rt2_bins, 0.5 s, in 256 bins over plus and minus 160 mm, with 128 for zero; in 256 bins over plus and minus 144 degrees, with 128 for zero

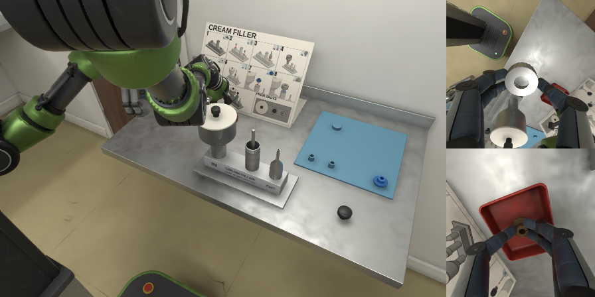R 644 3 33, -1 0 -100, -96 29 1, 13, tips 0 -15 145, 12 13 146, -12 17 146. L 378 104 236, -1 0 -100, 91 40 -1, 45, tips 0 34 145, 12 -29 147, -12 -28 147. Base. Camera -115 -448 754, 61 35 -71, 47 -88 -4

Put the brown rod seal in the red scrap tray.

0 128 128 128 128 128 128 191 128 118 128 128 139 128 128 139 128 128 128 128 128 128 128 195 128 128 128 128 128 128 128 128 128 128 128 128
